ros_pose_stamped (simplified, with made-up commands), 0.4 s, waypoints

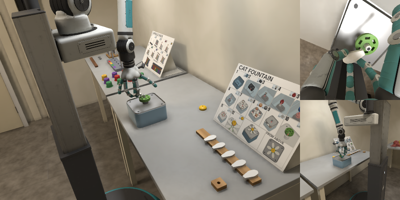R 282 118 151, 0 0 -100, -54 -84 0, 30, tips 0 -19 151, 112 -36 130, 15 22 148, -13 19 148, -86 -28 147. Base. Camera -122 -983 686, 36 82 -45, 87 -46 -14
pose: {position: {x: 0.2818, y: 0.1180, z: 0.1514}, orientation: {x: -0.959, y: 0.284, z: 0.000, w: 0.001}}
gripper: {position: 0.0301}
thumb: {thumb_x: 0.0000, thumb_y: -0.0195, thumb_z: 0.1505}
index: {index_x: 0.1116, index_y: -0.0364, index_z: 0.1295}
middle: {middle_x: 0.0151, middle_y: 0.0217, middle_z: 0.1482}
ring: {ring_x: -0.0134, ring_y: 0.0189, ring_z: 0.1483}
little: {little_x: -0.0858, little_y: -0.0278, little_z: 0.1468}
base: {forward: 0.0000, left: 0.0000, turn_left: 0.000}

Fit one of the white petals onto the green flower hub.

pose: {position: {x: 0.2802, y: 0.1169, z: 0.1524}, orientation: {x: -0.947, y: 0.296, z: -0.041, w: 0.119}}
gripper: {position: 0.0151}
thumb: {thumb_x: 0.0000, thumb_y: -0.0152, thumb_z: 0.1492}
index: {index_x: 0.1115, index_y: -0.0365, index_z: 0.1296}
middle: {middle_x: 0.0149, middle_y: 0.0201, middle_z: 0.1470}
ring: {ring_x: -0.0110, ring_y: 0.0134, ring_z: 0.1456}
little: {little_x: -0.0857, little_y: -0.0277, little_z: 0.1469}
base: {forward: 0.0000, left: 0.0001, turn_left: 0.000}
